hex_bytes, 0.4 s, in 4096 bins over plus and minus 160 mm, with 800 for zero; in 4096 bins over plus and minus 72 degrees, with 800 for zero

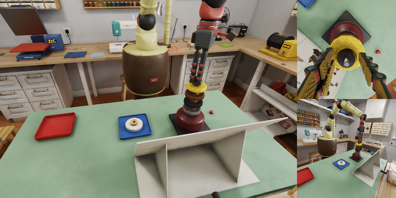R 202 279 566, 0 100 0, 51 0 86, 49. Base. Camera 547, 0 57 82, 100 0 0

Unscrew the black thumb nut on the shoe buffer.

7FE8057FB803800800FFF800800800
